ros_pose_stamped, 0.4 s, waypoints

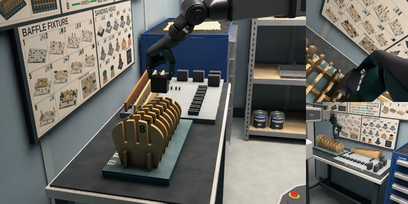R 772 199 216, -1 0 -100, 99 -13 -1, 26, tips 15 14 122, 15 77 123, 7 32 70, -8 29 65, -17 31 56. Base. Camera 625 1204 518, 16 -92 -36, -99 -15 -4
pose: {position: {x: 0.7721, y: 0.1986, z: 0.2161}, orientation: {x: -0.751, y: -0.661, z: 0.003, w: 0.001}}
gripper: {position: 0.0260}
thumb: {thumb_x: 0.0151, thumb_y: 0.0138, thumb_z: 0.1221}
index: {index_x: 0.0149, index_y: 0.0772, index_z: 0.1230}
middle: {middle_x: 0.0066, middle_y: 0.0323, middle_z: 0.0703}
ring: {ring_x: -0.0078, ring_y: 0.0287, ring_z: 0.0648}
little: {little_x: -0.0167, little_y: 0.0311, little_z: 0.0563}
base: {forward: 0.0000, left: 0.0000, turn_left: 0.000}

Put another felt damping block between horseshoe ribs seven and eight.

pose: {position: {x: 0.7838, y: 0.2902, z: 0.2204}, orientation: {x: -0.750, y: -0.661, z: 0.001, w: 0.002}}
gripper: {position: 0.0110}
thumb: {thumb_x: 0.0151, thumb_y: 0.0288, thumb_z: 0.1191}
index: {index_x: 0.0163, index_y: 0.0602, index_z: 0.1211}
middle: {middle_x: 0.0066, middle_y: 0.0324, middle_z: 0.0709}
ring: {ring_x: -0.0078, ring_y: 0.0287, ring_z: 0.0628}
little: {little_x: -0.0159, little_y: 0.0303, little_z: 0.0573}
base: {forward: 0.0001, left: 0.0000, turn_left: 0.000}
